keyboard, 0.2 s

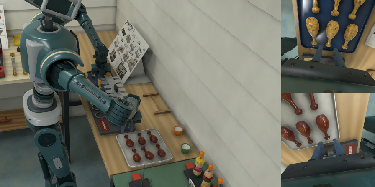R 35 1147 1359, -7 98 16, -95 -1 -31, 34. L -138 1149 1789, -1 100 5, 96 0 26, 34. Base. Camera 1209, 5 56 83, 100 -9 0

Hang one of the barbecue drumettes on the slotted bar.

R> f10 w1
